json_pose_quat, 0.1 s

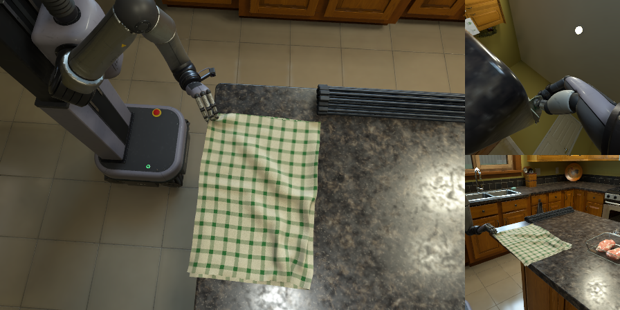R 435 -179 933, 46 -78 -43, 25 -36 90, 0, tips 14 40 103, 18 49 107, 3 45 105, -11 47 102. Camera 519 -581 1767, -2 32 -95, 100 7 0
{"arm": {"position": [0.435, -0.179, 0.933], "rotation": [0.516, 0.813, 0.236, 0.131], "gripper": 0.000, "thumb": [0.014, 0.040, 0.103], "index": [0.018, 0.049, 0.107], "middle": [0.003, 0.045, 0.105], "ring": [-0.011, 0.047, 0.102]}}

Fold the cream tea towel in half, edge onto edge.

{"arm": {"position": [0.437, -0.181, 0.938], "rotation": [0.516, 0.813, 0.235, 0.131], "gripper": 0.026, "thumb": [0.012, 0.018, 0.103], "index": [0.018, 0.058, 0.105], "middle": [0.003, 0.059, 0.105], "ring": [-0.010, 0.056, 0.102]}}
